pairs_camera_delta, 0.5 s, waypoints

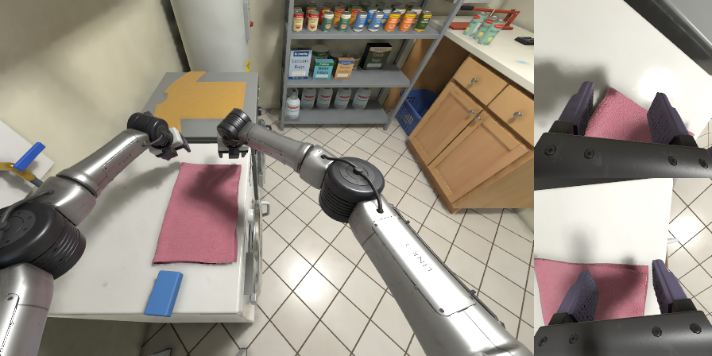R -123 -93 698, -21 25 95, 97 -5 23, 65. L -319 -97 699, -2 20 98, 91 -40 10, 66. Base. Head -12 53. Camera 580, 0 -60 -80

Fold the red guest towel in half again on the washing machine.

R: position x=+22 y=+30 z=+42 grip=-24 | L: position x=-12 y=+34 z=+40 rotation rx=-0.1 ry=+0.0 rz=+0.0 grip=-29 | base forward=+0 left=+0 turn_left=+0.0
